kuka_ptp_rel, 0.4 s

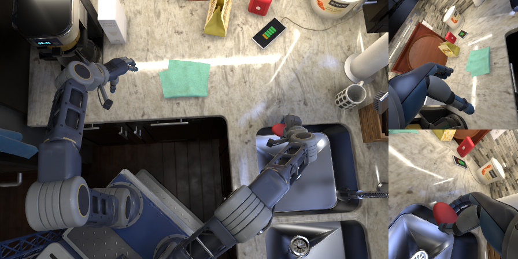R joints 1 37 -6 92 46 33 -71, 785 -122 997, -9 -2 -100, 86 51 -9, 41, tips 13 11 104, 18 64 105, 4 65 105, -11 61 102. L joints 41 -2 -8 120 40 44 -74, 522 367 1159, 0 0 -100, -100 0 0, 81, tips 13 10 103, 18 -89 104, 3 -89 105, -11 -90 102. Torso joints 562. Camera 414 -28 2110, 14 13 -98, 67 -75 0

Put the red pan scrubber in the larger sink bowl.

R: PTP_REL {A1 -2.82, A2 2.74, A3 -11.97, A4 -1.81, A5 -0.32, A6 -1.86, A7 15.58}
R: GRIP(25.6)
L: PTP_REL {A1 0.00, A2 0.03, A3 0.00, A4 0.05, A5 0.05, A6 -0.06, A7 -0.06}
